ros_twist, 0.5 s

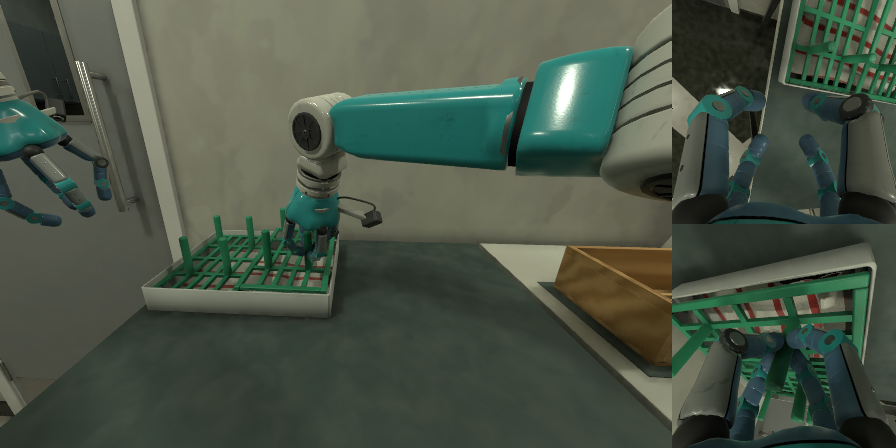R 571 97 91, 33 20 -92, -53 85 0, 9, tips 0 -10 121, 12 0 122, 0 12 121, -11 0 121. L 472 388 189, 29 -18 -94, 82 -46 34, 45, tips 0 29 123, 30 0 123, 0 -29 123, -30 0 123. Base. Head 6 20. Camera 169 9 286, 93 9 -34, 10 -100 0

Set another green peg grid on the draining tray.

right_twist: {linear: {x: 0.000, y: 0.000, z: -0.024}, angular: {x: 0.00, y: 0.04, z: 0.00}}
right_gripper: {position: 0.000}
right_thumb: {thumb_x: 0.000, thumb_y: 0.000, thumb_z: 0.000}
right_index: {index_x: 0.000, index_y: 0.000, index_z: 0.000}
right_middle: {middle_x: 0.000, middle_y: 0.000, middle_z: 0.000}
right_ring: {ring_x: 0.000, ring_y: 0.000, ring_z: 0.000}
left_twist: {linear: {x: 0.000, y: 0.000, z: 0.000}, angular: {x: 0.00, y: 0.00, z: 0.00}}
left_gripper: {position: 0.045}
left_thumb: {thumb_x: 0.000, thumb_y: 0.000, thumb_z: 0.000}
left_index: {index_x: 0.000, index_y: 0.000, index_z: 0.000}
left_middle: {middle_x: 0.000, middle_y: 0.000, middle_z: 0.000}
left_ring: {ring_x: 0.000, ring_y: 0.000, ring_z: 0.000}
cmd_vel: {linear: {x: 0.000, y: 0.000}, angular: {z: 0.000}}
head: {pan: 0.00, tilt: 0.00}
